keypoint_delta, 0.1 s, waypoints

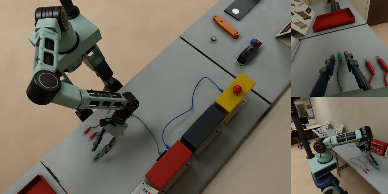R -248 1125 238, -54 59 -61, -75 -1 66, 34. Base. Camera 1174, -3 91 41, 100 3 0

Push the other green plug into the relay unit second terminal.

R495515490500500500500500500 B500500500
